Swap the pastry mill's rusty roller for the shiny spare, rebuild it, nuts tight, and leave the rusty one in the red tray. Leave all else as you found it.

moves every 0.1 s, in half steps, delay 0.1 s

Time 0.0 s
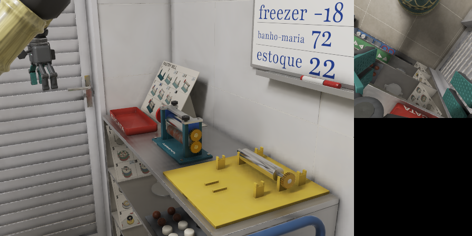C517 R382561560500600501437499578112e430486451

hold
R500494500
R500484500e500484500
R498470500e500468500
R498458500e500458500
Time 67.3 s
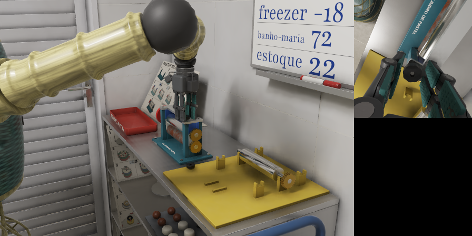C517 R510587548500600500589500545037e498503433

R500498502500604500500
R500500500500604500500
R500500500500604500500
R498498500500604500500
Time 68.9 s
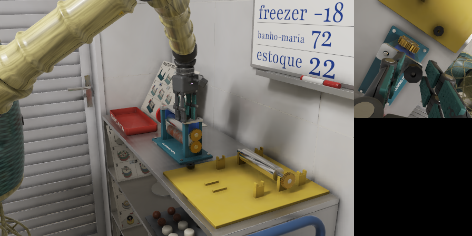C517 R510587549500600500419500442033e486477444

R500500500500512500500
hold
hold
R500500500500452500500
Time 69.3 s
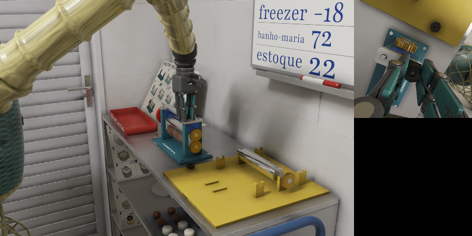C517 R510587549500600500416500446023e485476444

R500500502500406500500
R500500502500390500500
R500500502500390500500
R500500502500392502500
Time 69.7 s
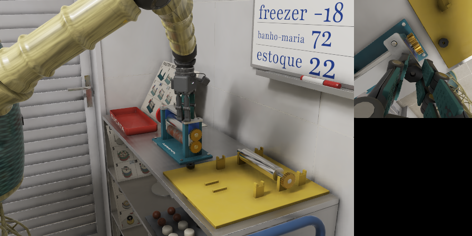C517 R510587548500600500475500403023e490484440

R500500502500394502500
R500500502500394500500
R500500502500394500500
R500500502500394500500
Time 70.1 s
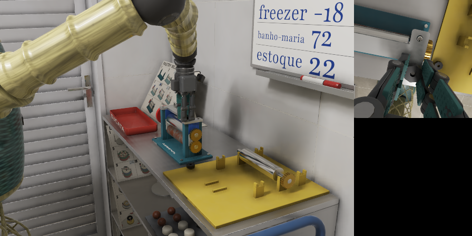C517 R510587548500600500551500414023e494492436

R500500502498394500500
R500500502498394500500
R500500502500396500500
R500500502500396500500
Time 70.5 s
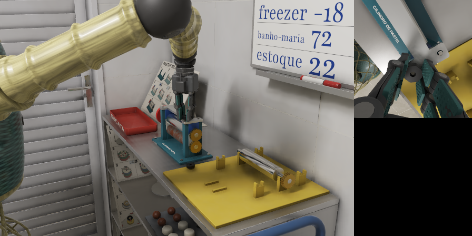C517 R510587548500600500597500476023e496498434

R500500502498394500500e512530492
R500500502500394502500
R500498502500396502500
R500498502500396500500
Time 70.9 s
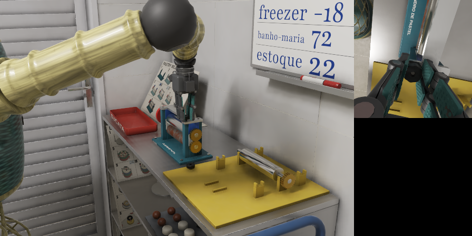C517 R510587548500600500585500553023e498504432

R500500502500396500500
R500500502498394500500
R500500502498394500500
R500498504500394500500e508526496
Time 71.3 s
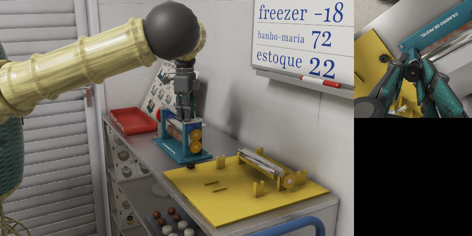C517 R510587548500600500522500597023e500508431

R500498504500394500500
R500498504500400500500
R500498504498420500500
R500498504498442500500
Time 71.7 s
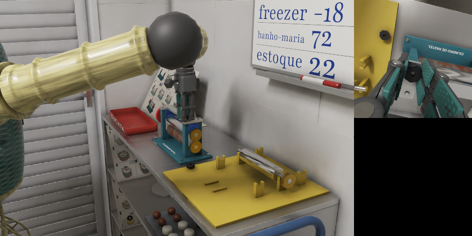C517 R510587548500600500453500588023e501513430

R500500504500470500500
R500500504500490500515
R500500504500498500514
hold
